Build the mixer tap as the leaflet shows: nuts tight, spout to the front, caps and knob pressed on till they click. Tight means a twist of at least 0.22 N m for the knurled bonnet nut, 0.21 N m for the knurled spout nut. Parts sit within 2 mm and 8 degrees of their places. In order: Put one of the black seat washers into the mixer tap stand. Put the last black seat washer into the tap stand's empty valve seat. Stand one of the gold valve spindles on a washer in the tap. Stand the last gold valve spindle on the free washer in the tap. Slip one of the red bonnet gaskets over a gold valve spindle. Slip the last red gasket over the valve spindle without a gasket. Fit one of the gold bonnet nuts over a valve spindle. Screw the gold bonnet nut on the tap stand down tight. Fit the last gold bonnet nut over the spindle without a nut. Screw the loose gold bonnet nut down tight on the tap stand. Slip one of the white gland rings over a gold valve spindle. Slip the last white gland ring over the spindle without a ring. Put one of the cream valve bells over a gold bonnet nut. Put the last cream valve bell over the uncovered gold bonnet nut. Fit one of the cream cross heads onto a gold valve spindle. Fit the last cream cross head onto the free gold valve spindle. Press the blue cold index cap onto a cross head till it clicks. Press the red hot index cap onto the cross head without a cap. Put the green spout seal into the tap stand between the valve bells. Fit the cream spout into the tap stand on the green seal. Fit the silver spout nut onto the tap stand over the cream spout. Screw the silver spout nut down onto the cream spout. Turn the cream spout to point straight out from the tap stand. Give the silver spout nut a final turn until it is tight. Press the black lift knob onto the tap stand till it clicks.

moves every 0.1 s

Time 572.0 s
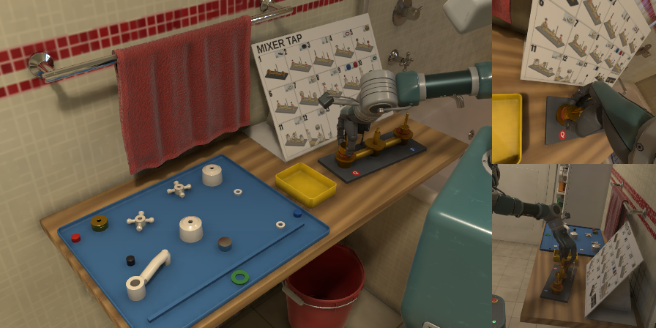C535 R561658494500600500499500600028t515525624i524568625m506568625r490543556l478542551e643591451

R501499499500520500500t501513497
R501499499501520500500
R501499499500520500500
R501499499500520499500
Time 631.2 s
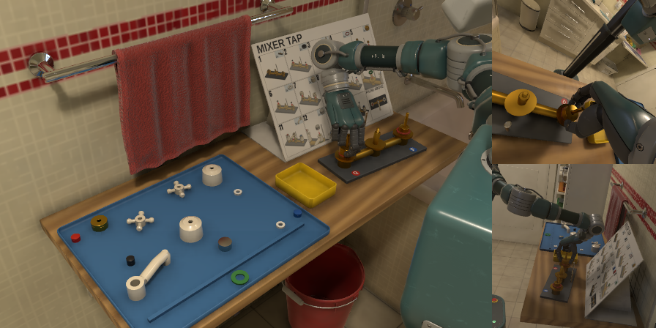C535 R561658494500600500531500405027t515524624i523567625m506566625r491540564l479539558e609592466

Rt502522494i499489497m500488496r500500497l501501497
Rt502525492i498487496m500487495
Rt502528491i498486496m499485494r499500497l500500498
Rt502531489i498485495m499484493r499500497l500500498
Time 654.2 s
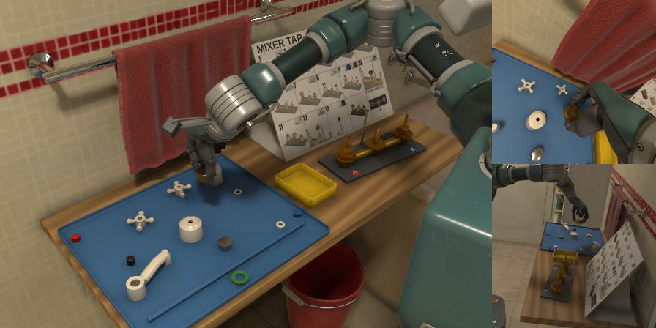C535 R482640444500600500457500590028t514525625i523567625m506568625r489543556l478542551e563564459

R548494514500508499500
R547495513500507500500
R547496513500507500500
R548496514500508499500
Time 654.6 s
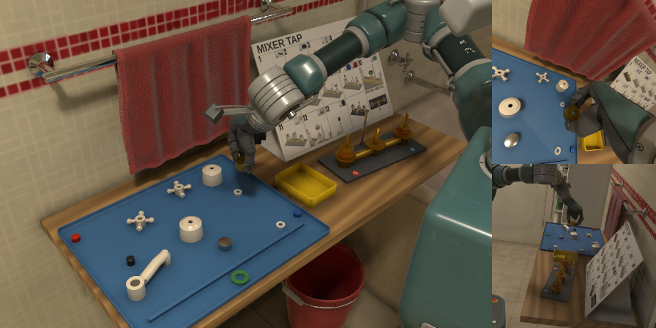C535 R501638450499600500467500594028t514525625i523567625m506568625r489543556l478542551e581565463

R548494514500508499500
R548494514500507499500e551506502
R547494514500507499500
R546494514500507499500
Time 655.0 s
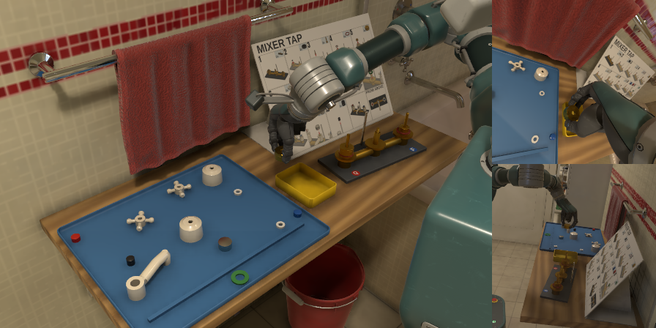C535 R521635457500600500477500597028t514525625i523567625m506568625r489543556l478542551e601568465

R547495515500506500500
R548497518500505500500
R548498522
R546499527501502499500
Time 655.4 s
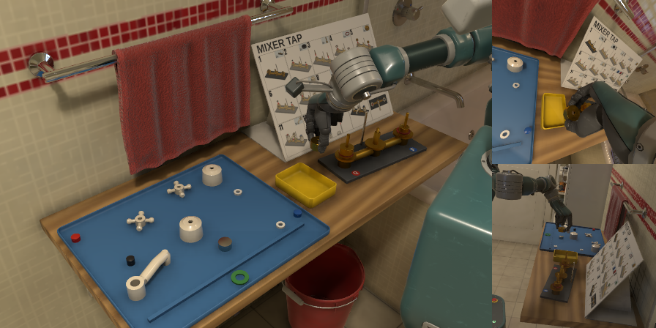C535 R540634464499600499484500599028t514525625i523567625m506568625r489543556l478542551e625579460

R544500530
R543501532
R543501532
R544501530
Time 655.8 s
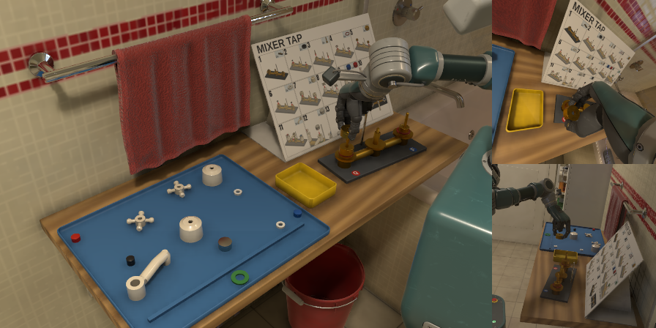C535 R558635478500600500484500599028t514525625i523567625m506568625r489543556l478542551e645595449

R544501530
R544500530e525528468
R543501532e520525472
R543501534e515520476
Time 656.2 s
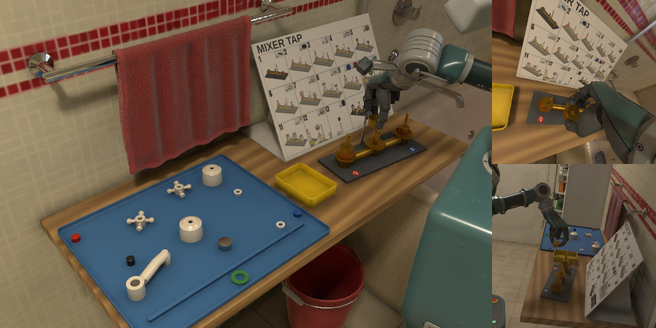C535 R576635491500600500484500599028t514525625i523567625m506568625r489543556l478542551e656606436

R542502536e511513481
R538501538e506507488
R534502538e503503495
R530503536
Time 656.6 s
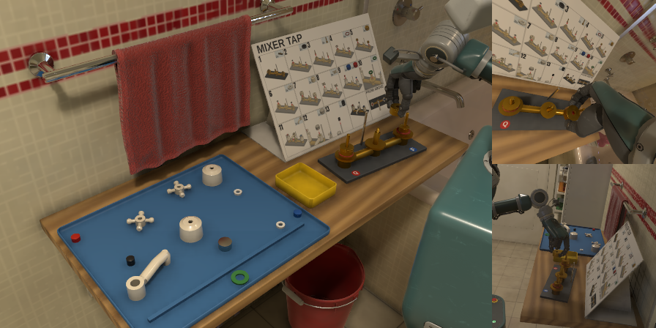C535 R592636506500600500484500599028t514525625i523567625m506568625r489543556l478542551e659609431

R526503533e498499503
R522502530e497499505
R518506524e497499504
R512511515e499500501
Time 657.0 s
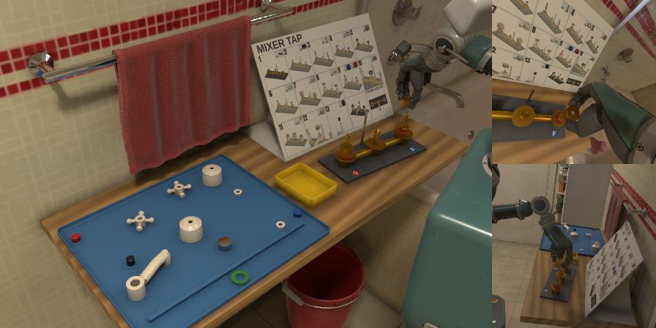C535 R602638519500600500484500599028t514525625i523567625m506568625r489543556l478542551e658609432

R506515506e500501499
R502516501
R500514499
R499509499
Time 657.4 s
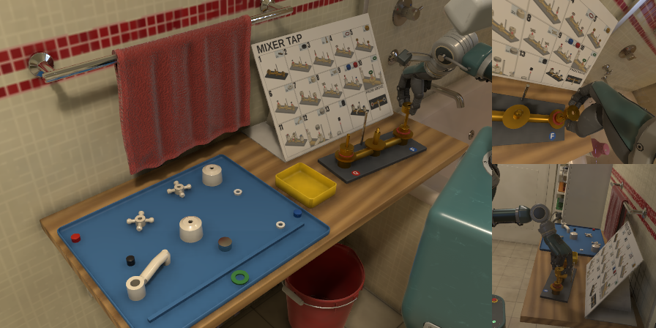C535 R604645521500600500484500599028t514525625i523567625m506568625r489543556l478542551e658609432

R499505499
hold
hold
hold
hold
hold
R499499499
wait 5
Rt502512497i500495499m501495499
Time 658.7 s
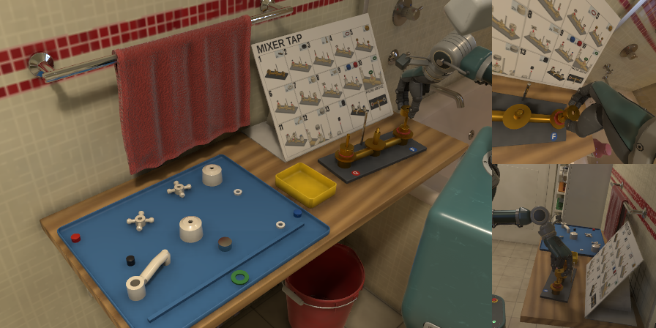C535 R603646521500600500484500599028t514525625i523567625m506568625r489543556l478542551e658609431

hold
hold
R500500499
R501501499
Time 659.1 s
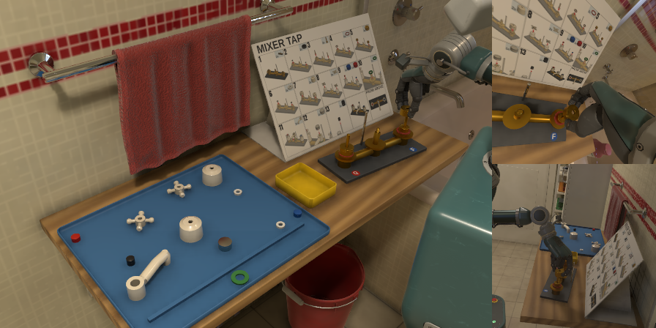C535 R603646521500600500484500599027t515526624i524567625m507569625r489543556l478542551e658609431

R501502498
R501502498
R500503499
R500503499
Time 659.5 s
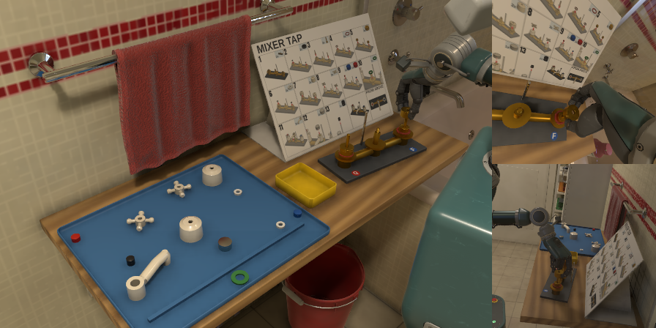C535 R604647521500600500484500599027t515526624i524567625m507569625r489543556l478542551e659609431

R500503499
R500502498
R500503499
R500502499
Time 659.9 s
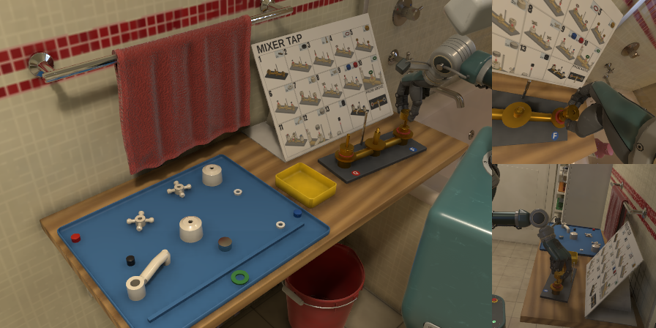C535 R604649521500600500484500599027t515526624i524567625m507569625r489543556l478542551e659609431

R500502499
hold
hold
R499500499
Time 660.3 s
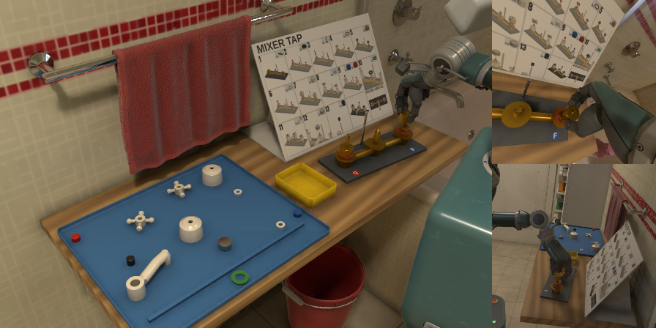C535 R604650521500600500484500599027t515526624i524567625m507569625r489543556l478542551e659609431

hold
hold
hold
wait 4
R500500499
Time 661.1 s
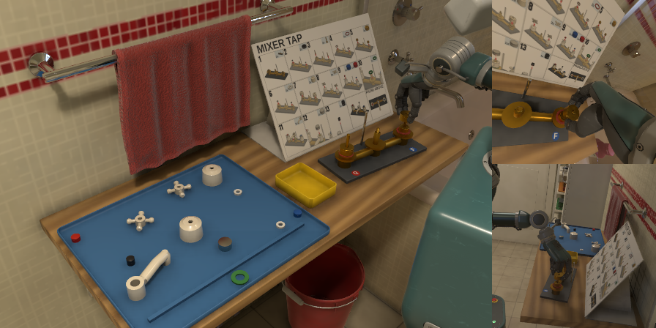C535 R604650521500600500484500599027t515526624i524567625m507569625r489543556l478542551e659609431

R499501499e498504501
R499504498
R500506498
R501507498
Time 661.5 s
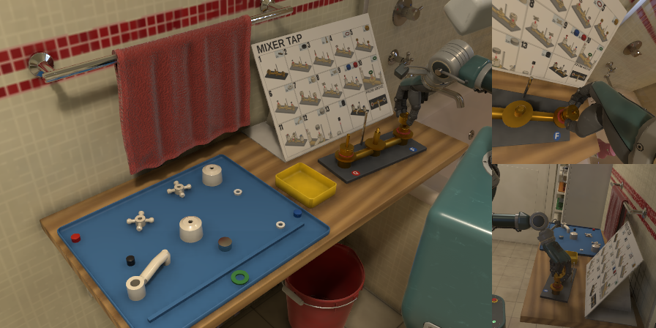C535 R604652521500600500484500599027t515526624i524567625m507569625r489543556l478542551e659610431

R501507499
R500506499
R500506499t503511497m499494498
R500505499
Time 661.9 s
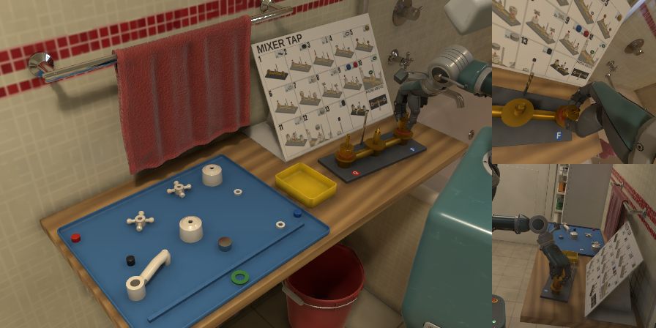C535 R604655521500600500484500599027t516526624i524567625m506569625r489543556l478542551e659610430

R500504498
R499503498
R499503499
R499503499
